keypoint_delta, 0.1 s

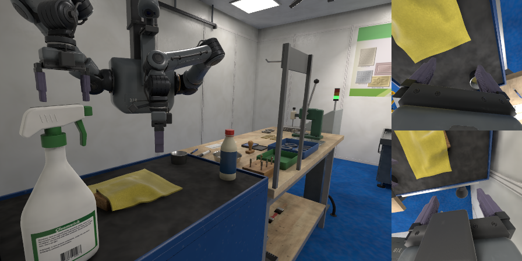R -358 20 588, 0 100 0, -68 0 -73, 94. L -128 189 733, 0 100 0, -19 0 98, 94. Base. Camera 1254, 0 18 98, 100 -2 0

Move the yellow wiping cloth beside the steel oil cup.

R500500500 L500514483485500495517500504 B500500500
